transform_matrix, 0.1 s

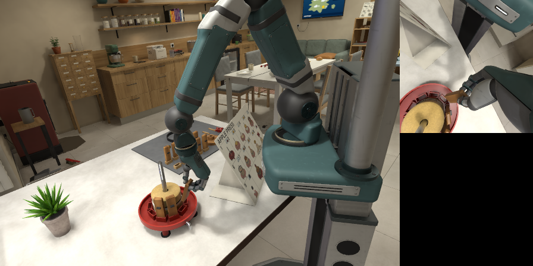R 380 136 195, 51 -16 -84, -84 12 -53, 8, tips 16 35 125, 24 59 125, 7 58 125. Base. Camera 153 719 656, 26 -87 -42, -96 -25 -9
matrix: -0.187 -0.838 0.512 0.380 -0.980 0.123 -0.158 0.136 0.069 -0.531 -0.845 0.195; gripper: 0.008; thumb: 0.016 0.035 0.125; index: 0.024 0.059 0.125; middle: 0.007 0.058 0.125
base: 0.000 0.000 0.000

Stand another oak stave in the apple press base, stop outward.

matrix: -0.197 -0.833 0.517 0.387 -0.978 0.134 -0.157 0.134 0.062 -0.536 -0.842 0.168; gripper: 0.000; thumb: 0.017 0.043 0.122; index: 0.023 0.054 0.124; middle: 0.006 0.054 0.123
